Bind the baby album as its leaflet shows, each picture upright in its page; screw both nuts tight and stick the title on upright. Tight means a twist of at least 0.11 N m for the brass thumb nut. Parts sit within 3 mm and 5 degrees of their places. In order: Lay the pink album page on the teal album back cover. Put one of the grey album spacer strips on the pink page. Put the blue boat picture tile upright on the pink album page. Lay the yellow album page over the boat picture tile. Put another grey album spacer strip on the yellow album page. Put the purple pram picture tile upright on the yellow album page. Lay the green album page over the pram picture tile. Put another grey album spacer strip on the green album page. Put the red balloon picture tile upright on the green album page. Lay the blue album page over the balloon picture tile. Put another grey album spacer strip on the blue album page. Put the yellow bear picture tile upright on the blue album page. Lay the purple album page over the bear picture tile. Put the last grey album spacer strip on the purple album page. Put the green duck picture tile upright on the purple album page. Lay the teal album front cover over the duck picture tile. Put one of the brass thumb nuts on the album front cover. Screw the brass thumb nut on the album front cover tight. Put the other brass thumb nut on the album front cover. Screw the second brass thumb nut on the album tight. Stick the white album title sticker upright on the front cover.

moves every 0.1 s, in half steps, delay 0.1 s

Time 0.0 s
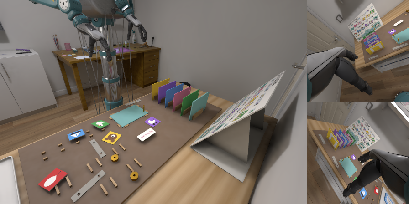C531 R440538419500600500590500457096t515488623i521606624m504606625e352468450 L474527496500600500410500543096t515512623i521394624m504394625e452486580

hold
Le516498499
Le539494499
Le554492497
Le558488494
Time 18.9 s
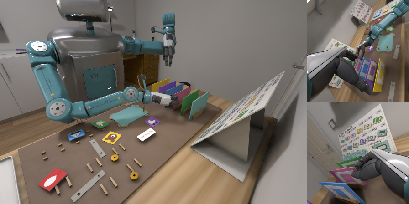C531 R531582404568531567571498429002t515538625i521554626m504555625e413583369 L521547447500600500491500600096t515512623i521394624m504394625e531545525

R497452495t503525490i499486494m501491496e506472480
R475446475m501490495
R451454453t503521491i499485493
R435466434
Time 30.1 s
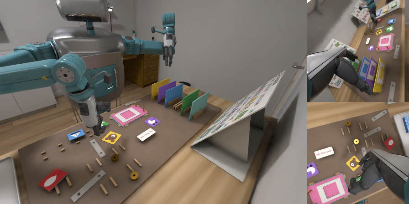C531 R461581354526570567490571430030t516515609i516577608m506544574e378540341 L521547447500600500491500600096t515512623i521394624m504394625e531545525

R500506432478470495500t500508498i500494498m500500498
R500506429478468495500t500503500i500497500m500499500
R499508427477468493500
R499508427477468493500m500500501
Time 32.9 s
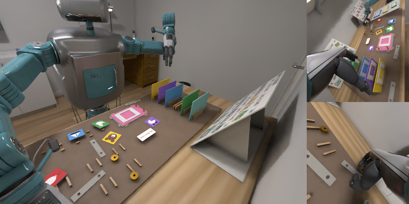C531 R460601281500600500588500452016t517525607i517569607m506543574e388550343 L521547447500600500491500600096t515512623i521394624m504394625e531545525

R500516500500500500500
R500510500
R500504500
hold
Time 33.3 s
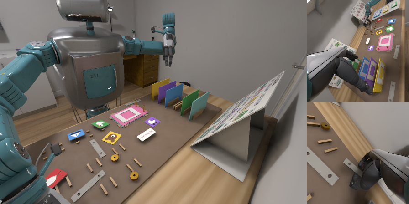C531 R460604281500600500588500452016t517525607i517569607m506543574e389551343 L521547447500600500491500600096t515512623i521394624m504394625e531545525

Rt501500500
Rt501503500i500498501
Rt501505500i500496501
hold
Ri500495500
Rt500502500i501495500
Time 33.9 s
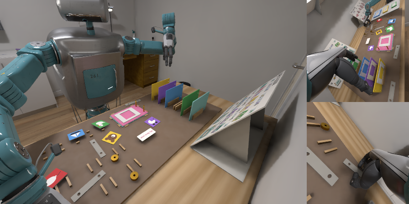C531 R460604281500600500588500452010t518529607i517566608m506543574e389551343 L521547447500600500491500600096t515512623i521394624m504394625e531545525

Ri501495500
Rt500502500i501495500
R500496500t500503500i500495500
R500490500t500499500i500499500
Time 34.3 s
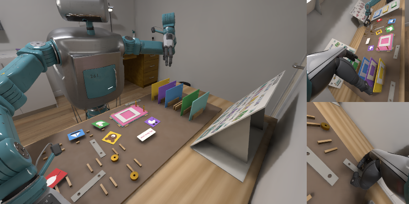C531 R460604281500600500588500452006t518531607i518561608m506543574e389551343 L521547447500600500491500600096t515512623i521394624m504394625e531545525

R500484500t500501498i500498498m500500499
R500480500t501503497i501497497m500500497
R500474500t501504498
R502472499t500506498i501494498m500500497
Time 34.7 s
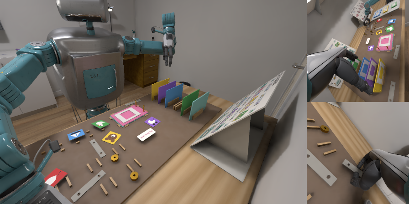C531 R460601282500600500588500452006t518531606i518561607m506543572e389550343 L521547447500600500491500600096t515512623i521394624m504394625e531545525

R502480499m500500497
R500494500m500500497
Rm500500497
hold
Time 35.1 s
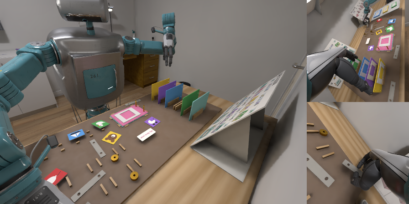C531 R460597281500600500588500452006t518531607i518561608m506543568e388548343 L521547447500600500491500600096t515512623i521394624m504394625e531545525

R501498502500498500500m500500497
R502492515500490500500
R507486533503480501500e486490497
R514482564503472501500m500501498
R522480592504468500500
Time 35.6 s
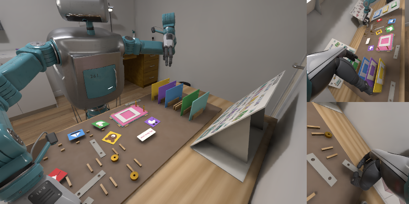C531 R460596285500600501591501459006t518531607i518561608m506543565e387548342 L521547447500600500491500600096t515512623i521394624m504394625e531545525

R524486606506468501500
R525486607504468500500
R526488609504470500500
R526490609506470501500e494496499
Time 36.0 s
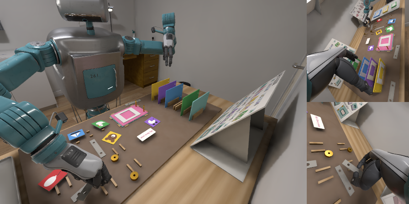C531 R465592306499600503598501481006t518531607i518561608m506544564e379548341 L521547447500600500491500600096t515512623i521394624m504394625e531545525

R526492609506472501500
R527492611504472500500
R526492609503472501500
R527492608503472501500
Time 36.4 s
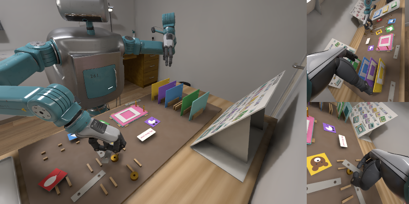C531 R470590330498600505600502502006t518531607i518561608m506544564e378548341 L521547447500600500491500600096t515512623i521394624m504394625e531545525

R529494610504472500500
R526494609506472501500e530500503
R526494609506472501500e535496504
R526496609503472501500
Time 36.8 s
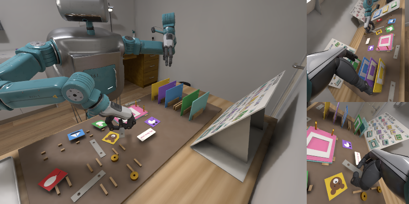C531 R476589353496600506597502523006t518531607i518561608m506544564e384549342 L521547447500600500491500600096t515512623i521394624m504394625e531545525

R526496609503472501500
R526498609504472500500
R527500608504470500500
R526502609504470500500
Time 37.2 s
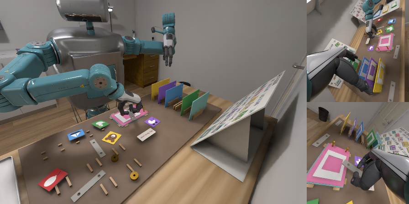C531 R481588377494600507590502543006t518531607i518561608m506544564e394549344 L521547447500600500491500600096t515512623i521394624m504394625e531545525

R524504606503468501500e565504525
R524508598503466501500e566504530
R519510571504470500500
R510510543504478500500
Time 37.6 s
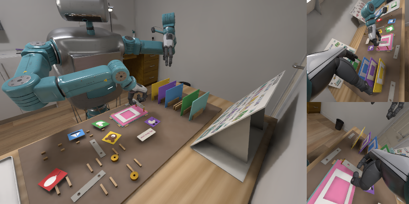C531 R486589399492599508578501563006t518531607i518561608m506544564e408551350 L521547447500600500491500600096t515512623i521394624m504394625e531545525

R504506518502488499500
hold
hold
hold
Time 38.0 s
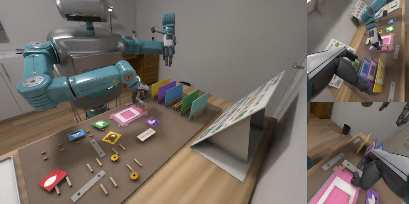C531 R488590405492599508570500571006t518531607i518561608m506544564e413552352 L521547447500600500491500600096t515512623i521394624m504394625e531545525

R499508498501500502500
R501514497502500503500
R502512499
R502506499
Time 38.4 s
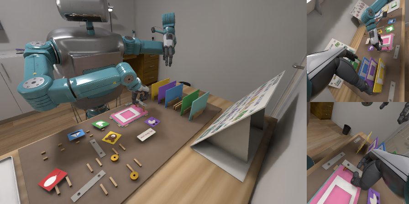C531 R488592405490599509570500571006t518531607i518561608m506544564e413553353 L521547447500600500491500600096t515512623i521394624m504394625e531545525

R501502502
R501502502
R498502501
R497502499
